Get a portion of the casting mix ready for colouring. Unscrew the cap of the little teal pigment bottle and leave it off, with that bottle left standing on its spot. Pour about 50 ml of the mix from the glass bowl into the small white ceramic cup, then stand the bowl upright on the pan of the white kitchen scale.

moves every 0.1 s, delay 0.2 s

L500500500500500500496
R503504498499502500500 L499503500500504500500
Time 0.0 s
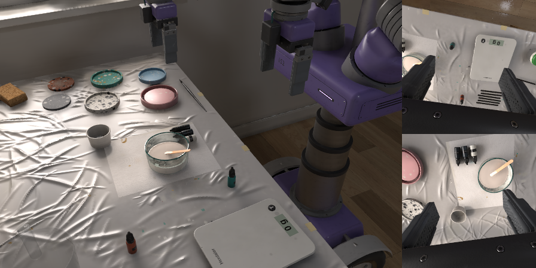C537 R474601471500600500540500408094e526520521 L537591420500600500540500408094e606504429

R507509495497505500491 L496509501500509500487
R514519491492513499500 L494516502500519500500
R523530485486522498493 L491523503500531500478
R530537481481531495500 L490526502500540500500
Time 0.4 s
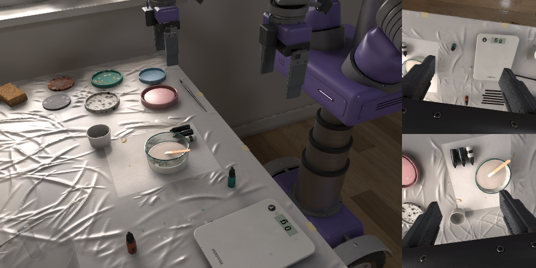C537 R477603470500600496535497406085e527520521 L536594420500600500531500405092e604504429

R532539479477537492494 L490526502500545500493
R532537479474539488500 L491524502500548500500
R531534479473539484493 L491523503500548500494
R528531482475536481500 L492520503500546500500
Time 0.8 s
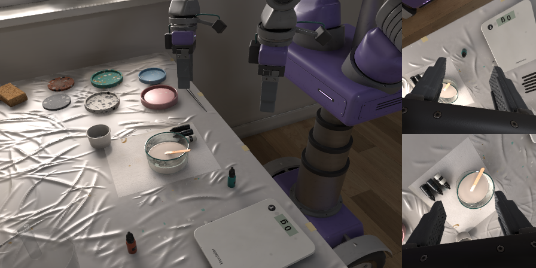C537 R489620461500594467486467407072e528518526 L532605421500600500470500405065e597507426

R525528485477531479500 L493518502500542501500
R523526486478527478494 L493516502500540501494
R524526485478526476500e458589555 L493517503500541500500
R525527482476525473494e468607552 L493518502500543500495
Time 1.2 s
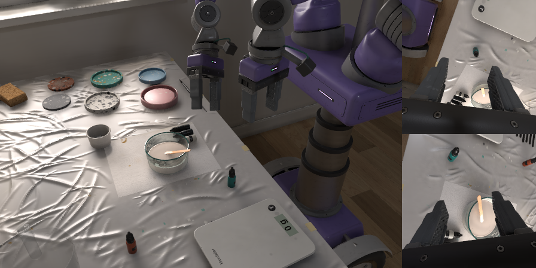C537 R501633454499577436434452443059e515530539 L529614422500600500417500444053e590511422

R524529479475522471500e484616541 L493517502500542500500e493505494
R524530478476519471500e502619530 L493516502500541500500e490513489
R519534477480516474500e517614519 L493517502500542500496
R509537475484511478500e529603508 L493519501500545500500
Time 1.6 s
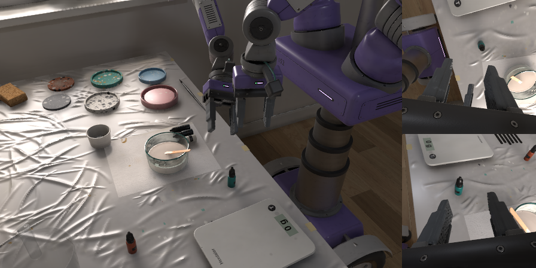C537 R512646446499551414405474485053e502572558 L526621423500600500400500505048e585515418

R503535477489506485500e529577498 L492521502500547500496
R501526484494503494503e519543493 L491523503500548500500
R500515491e509519493 L491523503500548501496
Re503507497 L491524502500548501500
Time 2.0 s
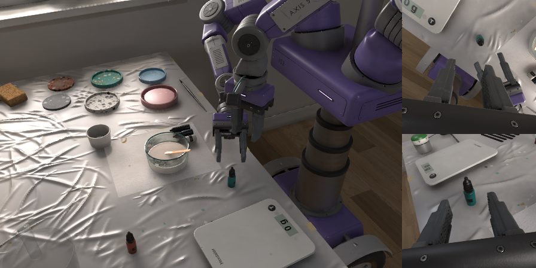C537 R516661436498533406400500502053e511613562 L522630424501600500426501567040e580523412

L490525502500546500496
R500500500500500500503 L489526502500543500500
R500500500500500500496 L490523502500535500500
L494517501500523500500
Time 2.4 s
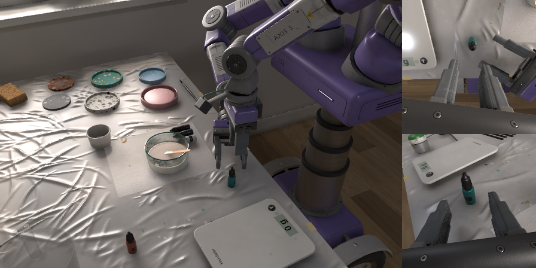C537 R516663435497532405400500503056e513618560 L518641425500600500488500599032e574533407

L497510501500513501500
hold
L500501500500501500503
hold
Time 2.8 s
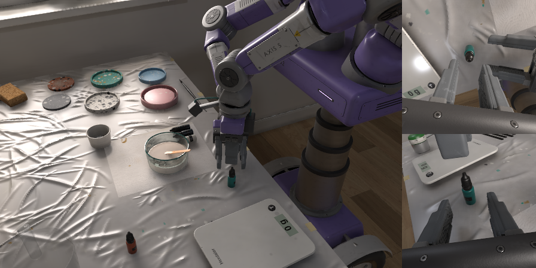C537 R516663435497532405400500503052e513618560 L516647426500600500519500598032e569540405

hold
hold
L500500500500499500495
hold
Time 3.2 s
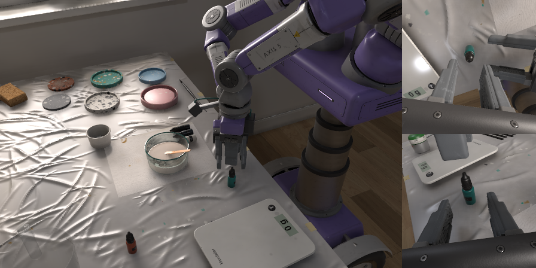C537 R516663435497532405400500503052e513618560 L516647426500600500519500598035e569541405

hold
R500504494500500500495 L500502500500500500505
R500507487500500500488 L501506500
R500509480 L501511500
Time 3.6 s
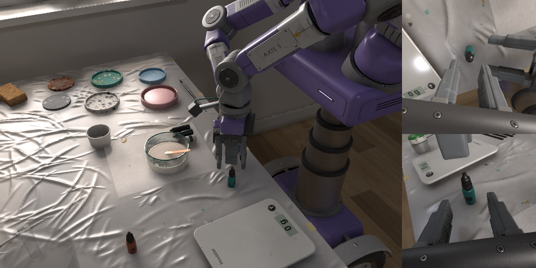C537 R516663434497532405400500503052e513618560 L516647426500600500518500598030e569541405

R499509478500500500484 L500513500
R499506481 L500511500
R500503487 L501508501500500500503
R500500493 L501504501500500500503
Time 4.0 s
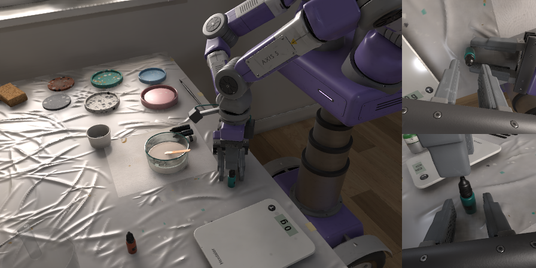C537 R516667426498532405400500503036e514622553 L516652426500600500518500598030e568543405

R500500498 L501501500500500500495
hold
R500500500500500500474
hold
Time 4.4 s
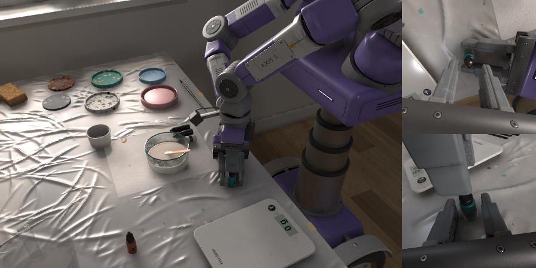C537 R516667423497532405400500503036e514623549 L516653426500600500518500598031e567544405

hold
hold
hold
hold
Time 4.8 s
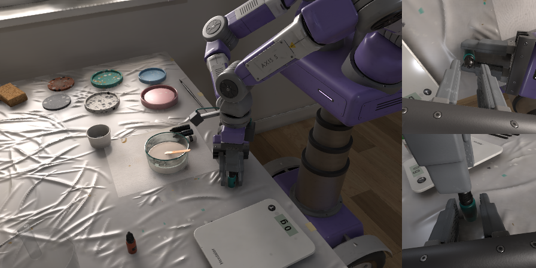C537 R516667423497532405400500503025e514623549 L516653426500600500518500598028e567544405

hold
hold
L500507500
L500513500500500500503
L499516500
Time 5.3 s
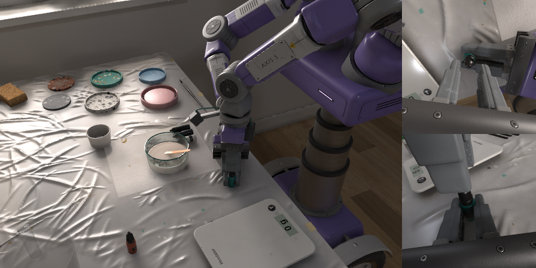C537 R516667423497532405400500503019e514623549 L516654426500600500518500598028e567544405

L499514501500500500480
L500509501
L500503500
hold
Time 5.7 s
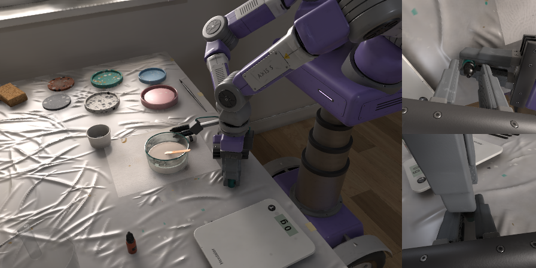C537 R516667423497532405400500503019e514623549 L516660426500600500518500598031e565548405

hold
hold
L500500500500498500500
L500500500500486500500
L500500500500472501500
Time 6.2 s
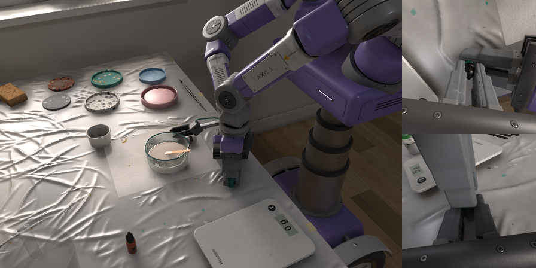C537 R516667423497532405400500503019e514623549 L516660426500600500518500598015e564549405

R500500500 L500499500500458501500
L500500500500448500500
L500500500500444499500
L500500500500443500500
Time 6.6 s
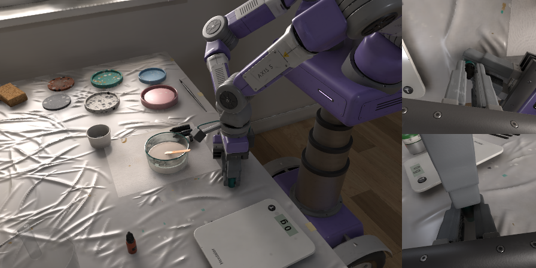C537 R516667423498532405400500502019e514623549 L516660426499600500480500598014e563546407

L500500500500443500500
L500500500500443500500
L500500500500444500500
L500500501500444500500
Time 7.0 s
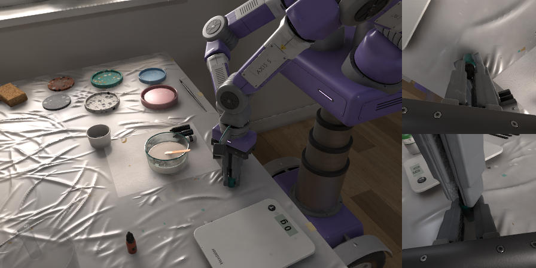C537 R516667423498532405400500503019e514623549 L516660426500600500413500549014e561543412

L500500501500444500500
L500500501500444500500
L499500501500443500500
L499499501501443500500
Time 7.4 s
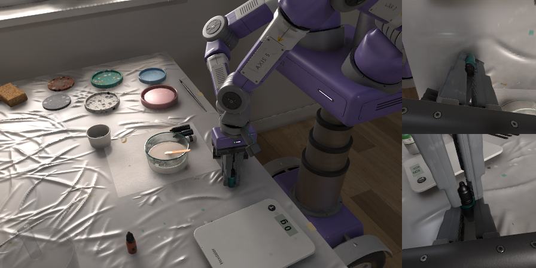C537 R516667423497532405400500503019e514623549 L516660426500600500406500467014e558539419

L499499500501444500500
L499500500500444500500
L499500500500444500500
L499499500500444500500
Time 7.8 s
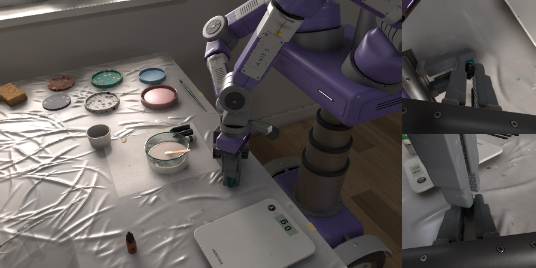C537 R516667423497532405400500503019e514623549 L516660426500600500463500407014e555537426

L500499500500444500500
L500499500500444500500
L500500500500444500500
L499500500500444500500
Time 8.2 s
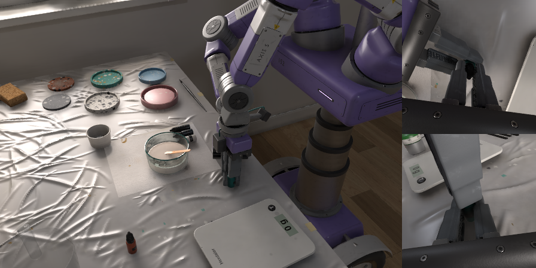C537 R516667423497532405400500503019e514623549 L516660426500600500546500411014e552536433

L499499500499444500500
L499499500499444500500
L500500500500444501500
L500500500500444501500
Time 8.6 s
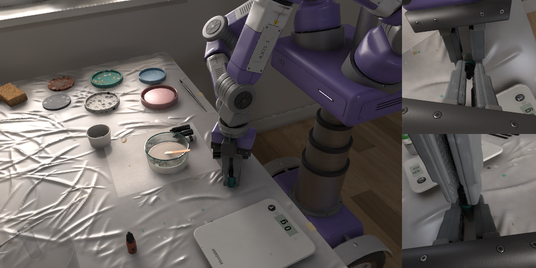C537 R516667423497532405400500503019e514623549 L516660426501600500597500476014e549536441

L500500500500444500500
L500499500500444500500
L500499500500444500500
L500500500500445500500
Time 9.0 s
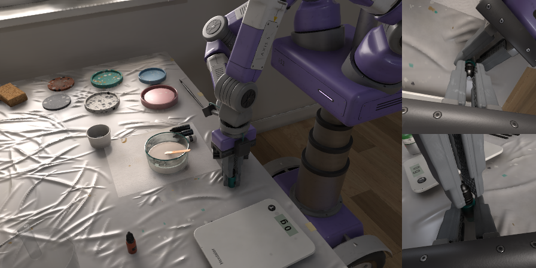C537 R516667423497532405400500503019e514623549 L516660426500600500582500558014e547537448

L500500500500453500500
L500499500499464500514
L500499500500480500511
hold
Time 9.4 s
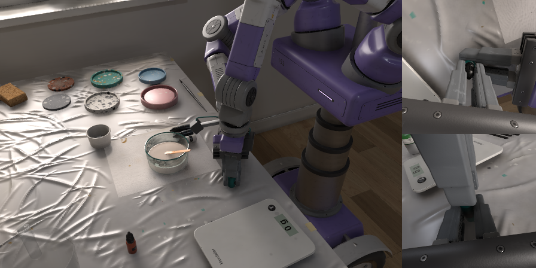C537 R516667423498532405400500503019e513623549 L516660426500600500516500599014e544539456

L500500500500499500500
hold
hold
hold
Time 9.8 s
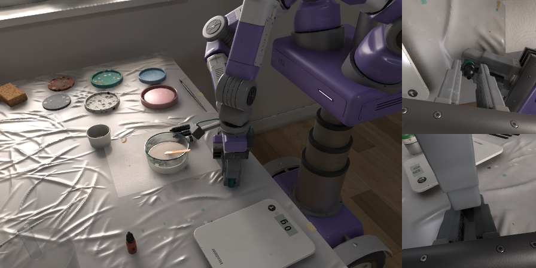C537 R516667423497532405400500503019e514623549 L516659426499600500497500600025e544539458

hold
L500500500500513499500
L500500500500528500500
L500500500500540500500
L500500499500547500500
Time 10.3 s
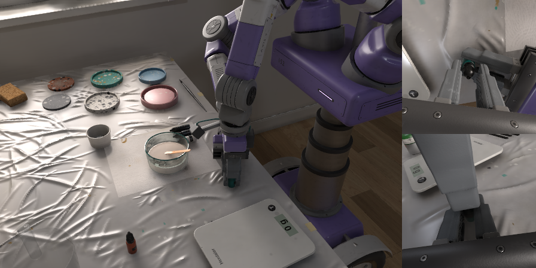C537 R516667423497532405400500503019e514623549 L516660426500600500505500600025e544539458

L499500500500551500500
L500500500500551500500
L500500500500551500500
L501500500500551500500
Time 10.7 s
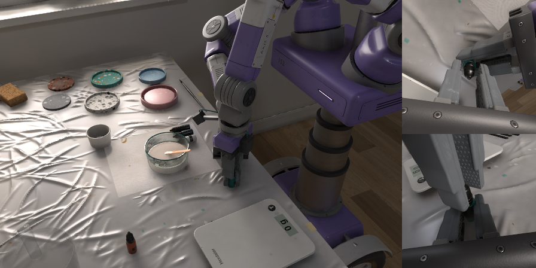C537 R516667423497532405400500503019e514623549 L516660426500600500567500575025e546537451

L500500500500552500500
L500500500500552500500
L499500500500551500500
L500500500500551500500
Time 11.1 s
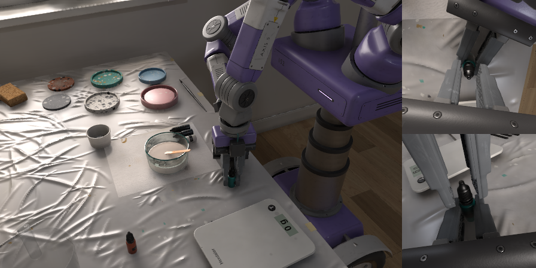C537 R516667423497532405400500503019e514623549 L516660426500600500600500506025e548536444

L500500500500551500500
L500500500500551500500
L500500500500551500500
L500500500500551499500
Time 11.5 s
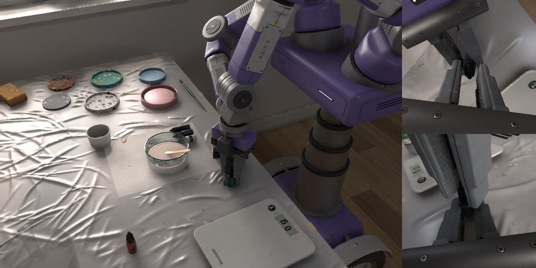C537 R516667423497532405400500503019e514623549 L516660426500600500575500434025e550535437

L501500500500551499500
L500500500500550500500
L500500500500542500500
L500500500500532500483
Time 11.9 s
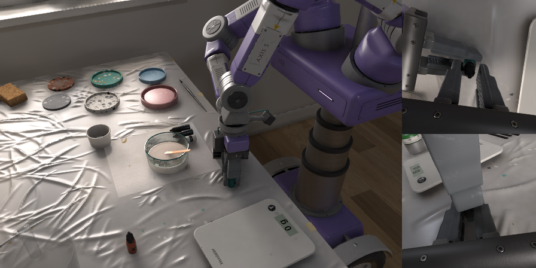C537 R516667423497532405400500503019e514623549 L516660426500600500507500400025e553536430

L500500500500518500500
L500500500500506500500
L500500500
hold
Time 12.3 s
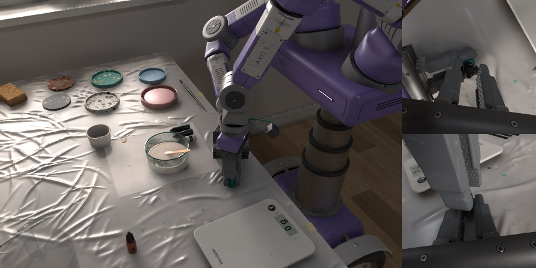C537 R516667423497532405400500503019e514623549 L516660426500600500459500409025e555537426

hold
L500500500500498500500
L500500500500487500500
L500500500500474500500
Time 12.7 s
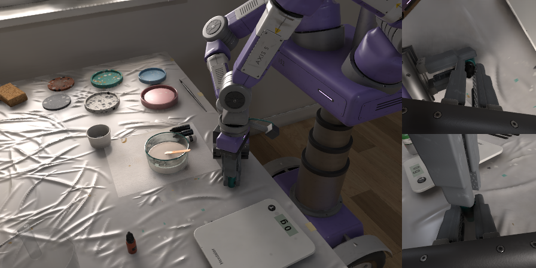C537 R516667423497532405400500503019e514623549 L516660426500600500458500409015e555537426

L500500500500461500500
L500500500500453500500
L500500500500449500500
L500500500500448500500
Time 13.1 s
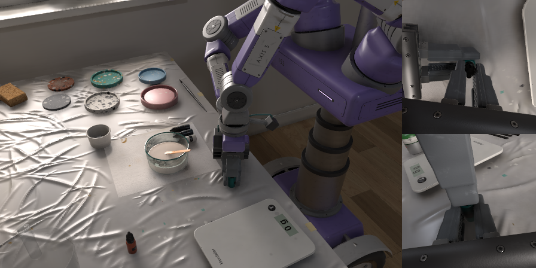C537 R516667423498532405400500503019e514623549 L516660426500600500503500400015e553536429

R500500500 L500500500500449500500
L500500500500449500500
L500500501500449500500
L500500501500449500500e496500512
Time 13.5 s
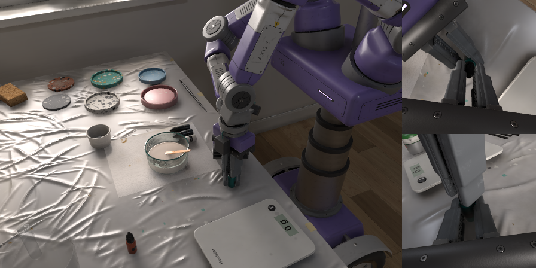C537 R516667423497532405400500503019e514623549 L516659426500600500572500431015e551535436

L500500501500449500500
L500500500500449500500
L500500500500449500500
L500500501500448500500
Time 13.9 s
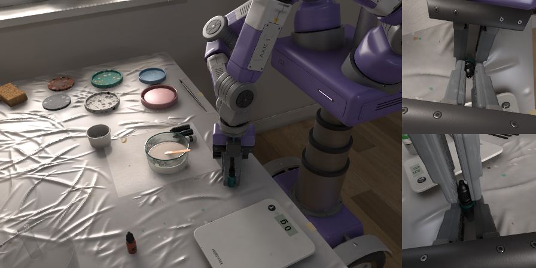C537 R516667423497532405400500503019e514623549 L516659426500600500600500502015e549535442

L500501501500448500500
L499501501500449500500
L499500501500449500500
L499500501500450500500
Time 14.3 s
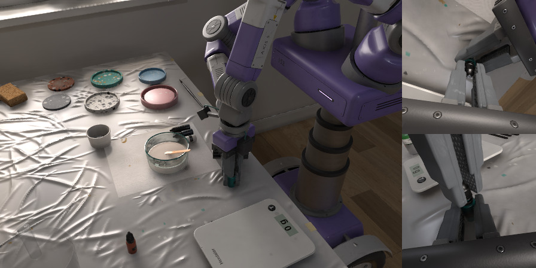C537 R516667423497532405400500503019e514623549 L516659426500600500569500572015e547536449

L499500501500458500500
L499500500500468500500
L499495500500482500500
L500490501
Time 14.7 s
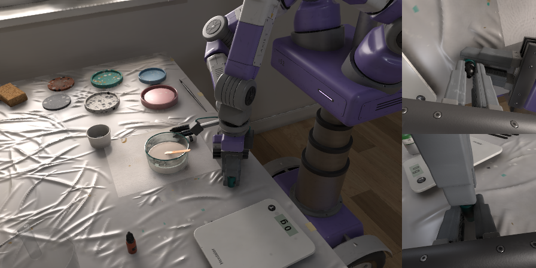C537 R516667423497532405400500503019e514623549 L516659426500600500508500600015e545539457

L500487501
L500489500500500500500
L500494499
L501498500
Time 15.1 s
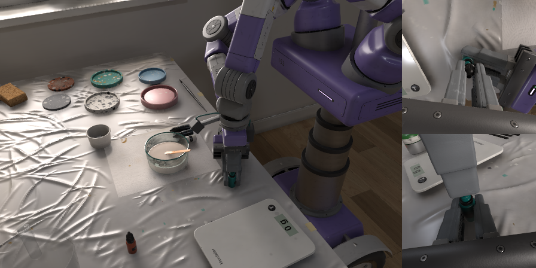C537 R516667423498532405400500503019e514623549 L516655426500600500498500600015e545537460

hold
hold
L493500501
L485500502
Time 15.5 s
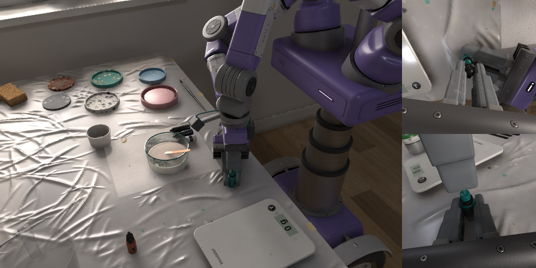C537 R516667423497532405400500503019e514623549 L516654426500600500498500600015e546536460

L471501505
L460505508
L463518509
L474530506
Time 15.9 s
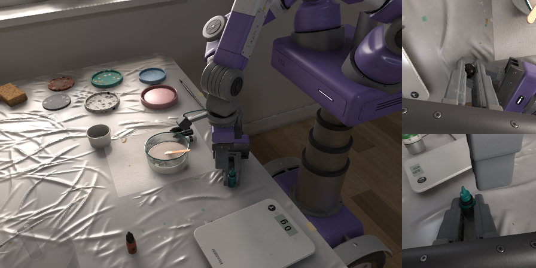C537 R516667423497532405400500503019e514623549 L507654428500600500498500600015e544539462

L487532502500500501500
L496526500
L499518500
L500511500
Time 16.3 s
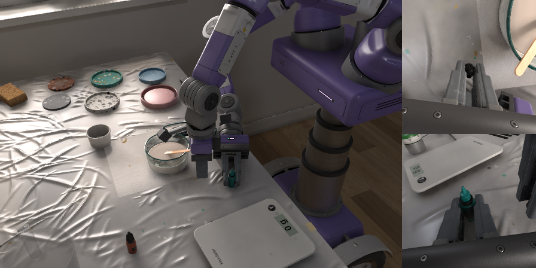C537 R516667423497532405400500503019e514623549 L497666430501600500498500600015e538553463

L500505500
hold
hold
R500500500500500500519 L500500500500500500514
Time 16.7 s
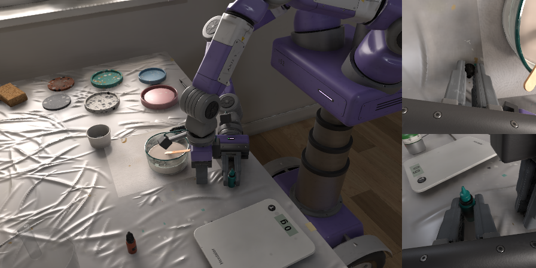C537 R516667423497532405400500503019e514623549 L497670430500600500498500600015e537557462

L500500500500500500511
hold
hold
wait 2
R500499503 L500497500
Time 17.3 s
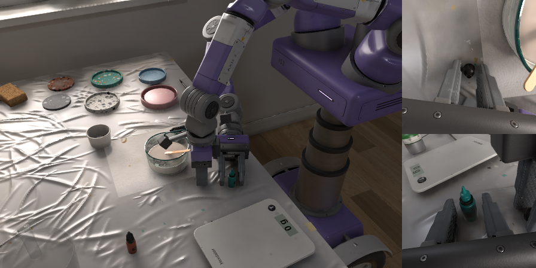C537 R516667423497532405400500503038e514623549 L497670430500600500498500600026e537557462

R500496510 L501490500
R500492520501500500500 L501478500
R500487532502499501500 L501463500
R502478536506495503500 L505458492
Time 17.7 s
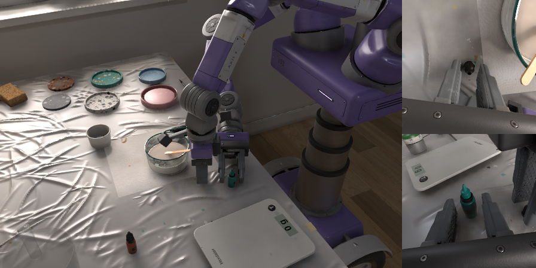C537 R516666426497532405400500503038e513622551 L497667430500600500498500600026e538555463

R502467534511489506500e472424514 L512464476
R495465529515485508495e471400497 L518473463
R481470523518482508500 L521481457
R467476520519479508489 L523486455
